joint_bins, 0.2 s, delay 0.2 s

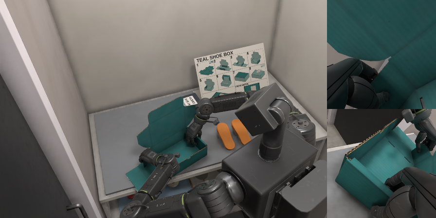R joints 74 35 -88 92 94 -60 -37, 500 -63 48, 0 -14 -99, 2 99 -14, 11, tips 13 29 104, 18 51 105, 3 54 105, -10 51 102, -23 51 92. L joints 49 48 -76 115 -7 -77 90, 560 194 54, 46 10 -88, -86 -20 -47, 0, tips 13 -37 102, 18 -49 103, 3 -45 104, -11 -44 102, -23 -47 92. Torso joints 728. Base. Camera -301 579 1203, 64 -38 -67, -57 -81 -9

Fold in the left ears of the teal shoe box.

128 128 128 128 128 128 128 0 130 141 122 127 118 125 128 123 126 128 125 127 128 131 128 128 128 128 128 128 128 128 0 128 128 128 128 128 128 128 128 128 128 128 128 128 128 128 128 128 128 128
